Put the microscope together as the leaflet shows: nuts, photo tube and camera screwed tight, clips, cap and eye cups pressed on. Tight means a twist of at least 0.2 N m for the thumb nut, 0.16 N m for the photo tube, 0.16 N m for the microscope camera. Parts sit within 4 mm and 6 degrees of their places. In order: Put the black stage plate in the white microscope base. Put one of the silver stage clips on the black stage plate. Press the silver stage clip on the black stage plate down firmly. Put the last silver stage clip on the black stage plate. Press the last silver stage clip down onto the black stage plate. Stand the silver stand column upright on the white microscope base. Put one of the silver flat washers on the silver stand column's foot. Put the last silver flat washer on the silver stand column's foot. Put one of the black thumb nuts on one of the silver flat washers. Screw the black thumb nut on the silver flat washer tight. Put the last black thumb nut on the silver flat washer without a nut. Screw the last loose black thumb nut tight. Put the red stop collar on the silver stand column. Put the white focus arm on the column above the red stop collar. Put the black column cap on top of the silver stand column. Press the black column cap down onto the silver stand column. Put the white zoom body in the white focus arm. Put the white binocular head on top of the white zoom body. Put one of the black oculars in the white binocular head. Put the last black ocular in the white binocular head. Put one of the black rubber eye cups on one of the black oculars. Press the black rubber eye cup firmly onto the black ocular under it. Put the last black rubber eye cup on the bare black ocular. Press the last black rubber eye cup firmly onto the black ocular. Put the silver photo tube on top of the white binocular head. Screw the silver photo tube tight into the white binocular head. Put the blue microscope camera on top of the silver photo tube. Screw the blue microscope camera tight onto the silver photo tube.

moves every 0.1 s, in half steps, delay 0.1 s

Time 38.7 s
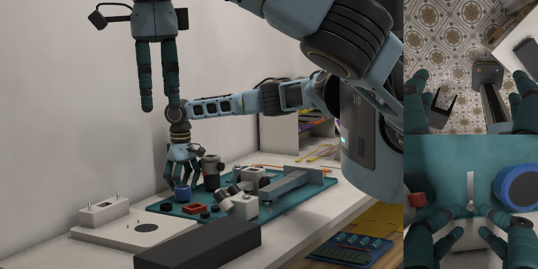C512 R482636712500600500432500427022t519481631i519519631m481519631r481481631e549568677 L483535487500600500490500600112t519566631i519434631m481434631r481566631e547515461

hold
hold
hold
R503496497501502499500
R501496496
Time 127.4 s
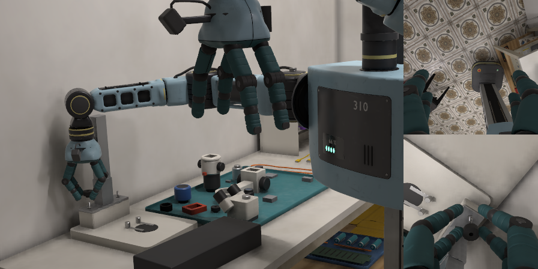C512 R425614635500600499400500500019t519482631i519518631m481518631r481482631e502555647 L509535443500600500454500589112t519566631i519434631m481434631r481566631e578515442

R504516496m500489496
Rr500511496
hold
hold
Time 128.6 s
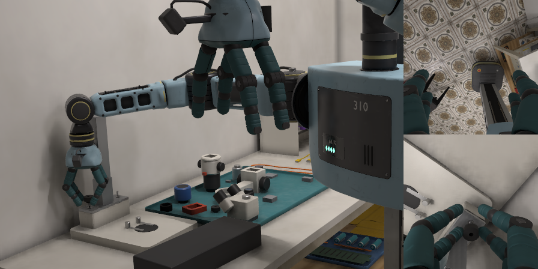C512 R426617635500600499400500500019t519482631i519518631m481518631r481482631e502556647 L509535443500600500454500589112t519566631i519434631m481434631r481566631e578515442

hold
Rr500513496
hold
hold
R502500499509500500500t500503499i500496499m500493498r500507498
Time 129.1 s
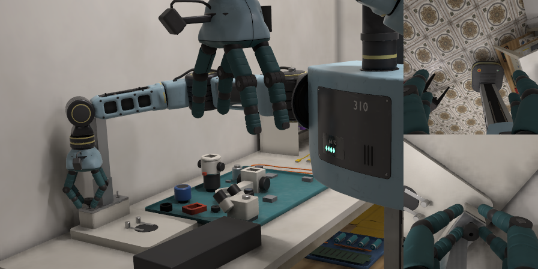C512 R426618635500600499400500500019t519482631i519518631m481518631r481482631e502556647 L509535443500600500454500589112t519566631i519434631m481434631r481566631e578515442

R502504499518500500500t500510496i500486494m500485494r500515494
R504508498524500499500t500517493i500475488m500474488r500526488
R503510496522500500500t500518491i500473485m500468483r500532483
R501506497516508501500t500511495i500483491m500470485r500530485
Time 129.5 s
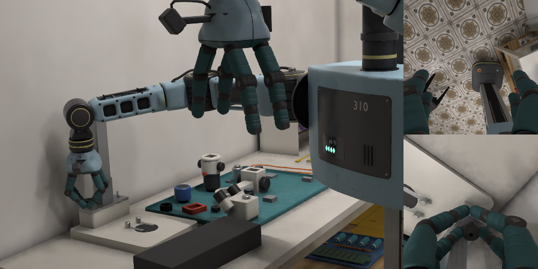C512 R426620635500600509400500500000t519493627i519504626m481518631r481483631e501556646 L509535443500600500454500589112t519566631i519434631m481434631r481566631e578515442

R499502498509520500500t500507497i500489494m500473487r500527487
R494500501504548500500t500506498i500491496m500476489r500525489
R488500504502578499500t500505498i500493497m500477490r500523490e471496470
R487498506500598500500t500504498i500494497m500479491r500521491
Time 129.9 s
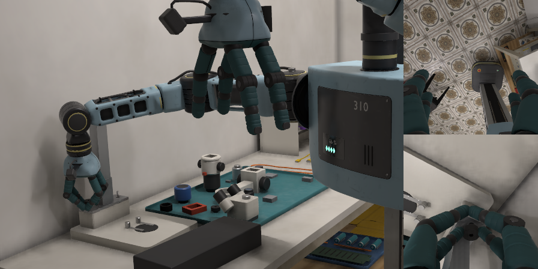C512 R425620634503599514401500516000t519493628i519504626m481517631r481483631e499556644 L509535443500600500454500589112t519566631i519434631m481434631r481566631e578515442

R487498511501608502500t500503499i500495498m500481492r500519492
R488498513501610502500t500502499i500496498m500482493r500517493
R491498513501606502500i500497499m500483493
R496498511500576500500t500501499i500498499m500483494r500516494
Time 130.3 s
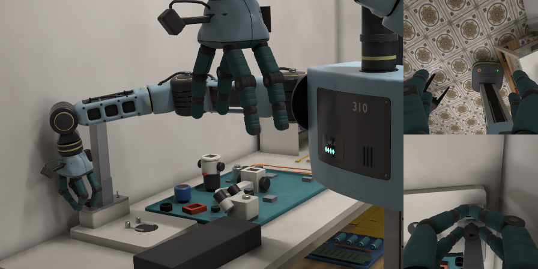C512 R422620636510599510428500569000t519492628i519504626m481518631r481483631e494556638 L509535443500600500454500589112t519566631i519434631m481434631r481566631e578515442

R503498505500542500500m500483494
R505498502
R507498501501506502500t500503499i500496498m500481493r500517493
Rt500504498i500495497m500479491r500519492
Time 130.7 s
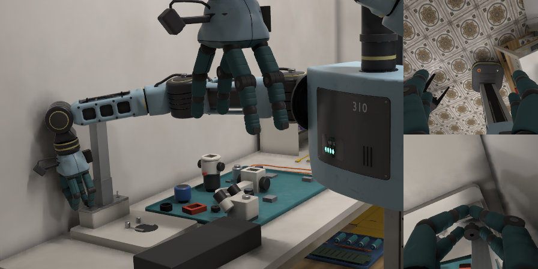C512 R421620637512599507447500585000t519491628i519505627m481519631r481483631e491557635 L509535443500600500454500589112t519566631i519434631m481434631r481566631e578515442

Ri500494497
hold
R507498501500496500500t500502499i500497498m500481492r500516493
R510496502498492501500t500495502i500506502m500490497r500507497
R513496498498466501500t500487503i500516504m500501499r500496499
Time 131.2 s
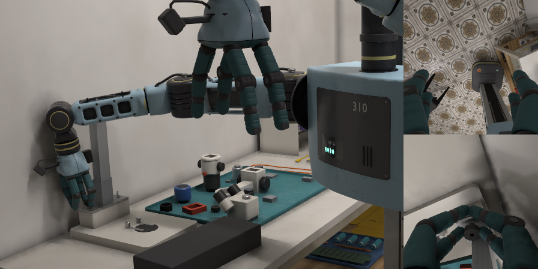C512 R421620637512599508448500585000t519492628i519504626m481519631r481484631e492557635 L509535443500600500454500589112t519566631i519434631m481434631r481566631e578515442

R517496494498426501500t500485503i500519505m500505500r500493500
R520496490500390500500m500505500r500493501
R523496488500370500500m500504500r500495501
R524498490500364500500m500502500
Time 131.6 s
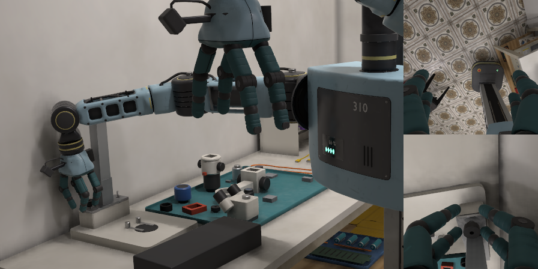C512 R423620637508599511422500563027t519478631i519521631m481523631r481478631e495557639 L510535443500600500454500589112t519566631i519434631m481434631r481566631e578515442

R526498494500362500500
R523498497499386498500
R515498499499428498500
hold
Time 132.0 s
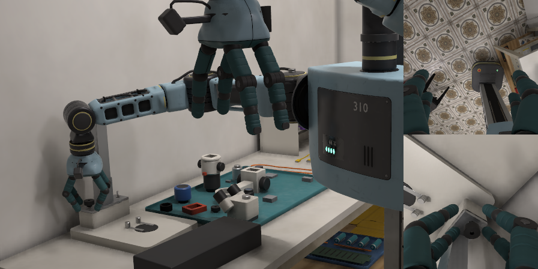C512 R426620635498599514400499491032t519476631i519524631m481525631r481476631e502556647 L509535443500600500454500589112t519566631i519434631m481434631r481566631e578515442

hold
hold
hold
R503498496501502502500t500505500i500495500m500494500r500505500
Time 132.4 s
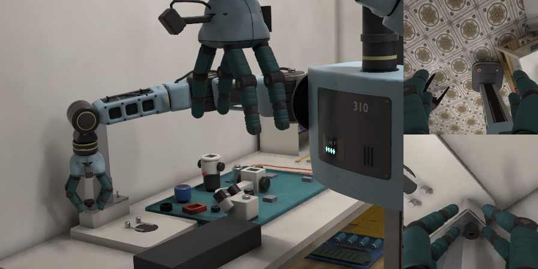C512 R427620635497599513403500477032t519476631i519524631m481525631r481476631e503556648 L509535443500600500454500589112t519566631i519434631m481434631r481566631e578515442

R501498497501506502500t500510500m500489500
R500498496501512502500t500505500i500494500m500493500r500505500e490494494
R496498497500524500500t500505500i500494500m500501500r500505500
R493498499500558500500i500495500m500501499r500505500
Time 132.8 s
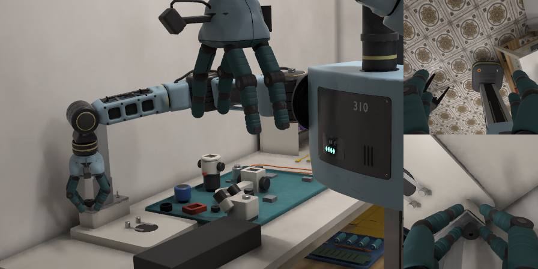C512 R427620635497599513402500481019t519483631i519519631m481519632r481480631e503556648 L509535443500600500454500589112t519566631i519434631m481434631r481566631e578515442

R488498499500594500500t500501500i500498499m500497499r500502499
R482498505500620500500t500504498i500492497m500488497r500509497
R480498505500630500500t500509496i500485493m500479493r500517493e456500453
R483496511501632502500t500514493i500479489m500473488r500524488
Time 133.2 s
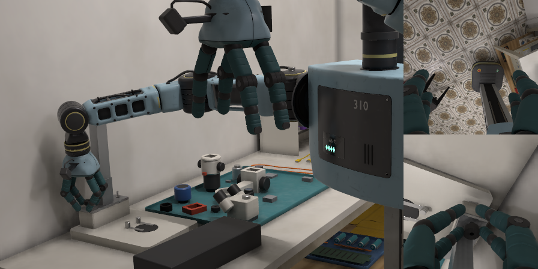C512 R424620635505599512406500533009t519487630i519512630m481519631r481483631e498556643 L509535443500600500454500589112t519566631i519434631m481434631r481566631e578514442

R486494512501626502500m500473488
R492496511501592502500t500506497i500491495m500475489r500522490
R498496505t500505498i500492496m500476489r500521490
Rm500476490r500520491
